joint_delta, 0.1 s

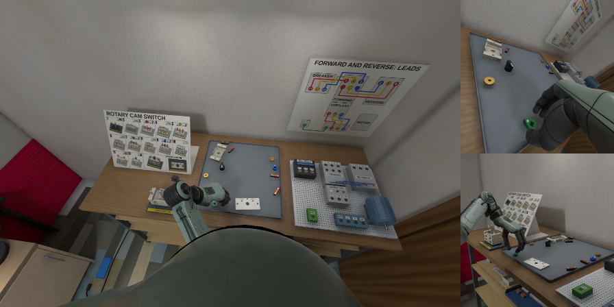R joints -43 -2 115 -39 -109 78, 431 161 32, 0 0 -100, 66 -75 0, 37, tips 20 28 148, 27 83 150, 5 84 149, -16 86 146. Torso joints 725. Base. Camera 103 15 833, 60 13 -79, 21 -98 0

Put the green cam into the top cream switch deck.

R499500500499500499501t500499501i500502501m500501501r500500500
